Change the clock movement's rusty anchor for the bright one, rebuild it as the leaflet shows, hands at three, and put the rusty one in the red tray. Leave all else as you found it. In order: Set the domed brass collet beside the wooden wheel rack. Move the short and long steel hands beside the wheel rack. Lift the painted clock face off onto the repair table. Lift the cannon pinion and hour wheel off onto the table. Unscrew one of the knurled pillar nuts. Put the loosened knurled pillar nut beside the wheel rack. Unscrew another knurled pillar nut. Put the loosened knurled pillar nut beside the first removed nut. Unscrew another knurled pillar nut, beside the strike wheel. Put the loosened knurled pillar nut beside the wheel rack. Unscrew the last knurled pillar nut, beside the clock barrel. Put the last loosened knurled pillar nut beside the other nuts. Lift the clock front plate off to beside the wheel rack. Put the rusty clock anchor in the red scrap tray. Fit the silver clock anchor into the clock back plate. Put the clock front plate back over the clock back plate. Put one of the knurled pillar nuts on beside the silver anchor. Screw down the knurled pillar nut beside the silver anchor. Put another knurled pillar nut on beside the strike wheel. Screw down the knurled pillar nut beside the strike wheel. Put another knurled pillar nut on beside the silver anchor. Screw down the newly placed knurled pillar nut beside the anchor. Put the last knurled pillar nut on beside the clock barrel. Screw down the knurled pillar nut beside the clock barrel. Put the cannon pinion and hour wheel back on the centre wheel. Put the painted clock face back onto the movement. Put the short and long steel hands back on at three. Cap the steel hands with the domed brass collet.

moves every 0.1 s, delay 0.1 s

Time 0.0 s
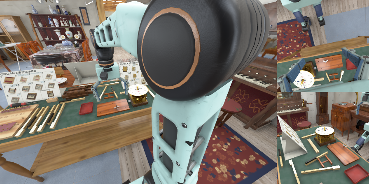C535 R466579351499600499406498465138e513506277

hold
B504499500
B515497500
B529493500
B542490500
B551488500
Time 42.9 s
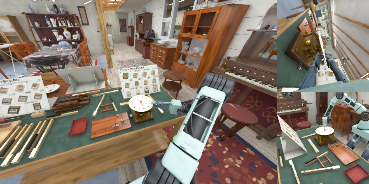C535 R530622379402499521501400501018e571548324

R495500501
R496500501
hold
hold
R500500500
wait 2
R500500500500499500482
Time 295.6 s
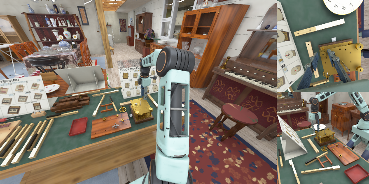C535 R511620406501600498531498405039e527525323

R500500499500530500500
R500500499500530500500
R500500500500530499500
R500501500500530499500
R499500500500529500500
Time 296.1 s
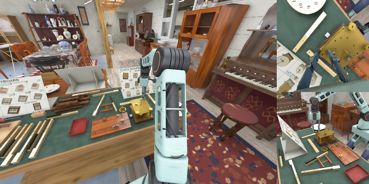C535 R511620406500600498473498404039e524524322

R500500500500530500500
R500500500500531500500
R500500500500531500500
R500500500500530500500
R500500500500530500500
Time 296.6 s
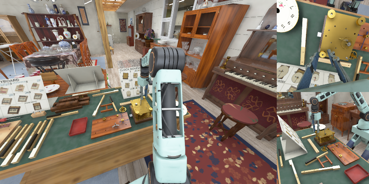C535 R512620406499600498428498430039e520524322

R500500500500529500500
R500500500500530500500
R500500500500525500500
R501500500500512500500
hold
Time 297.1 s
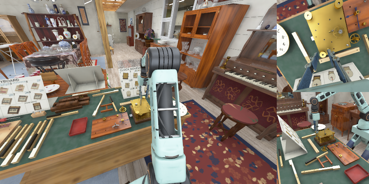C535 R512620405498600499403498478039e517524322

hold
hold
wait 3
R499500501500500500461
hold
R500500500
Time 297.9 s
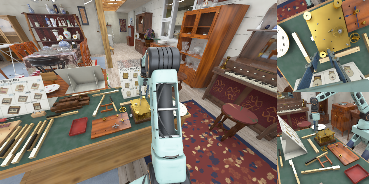C535 R512620405498600499402498480031e517524322

hold
hold
hold
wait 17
R500500500500493500500
R500500500500477500500
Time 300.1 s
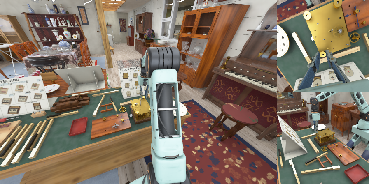C535 R512620405498600499402498480025e517524322

R500500500500465500500
R500499500500461500500
R500499500500461500500
R500499500500462500500
R500499500500461500500
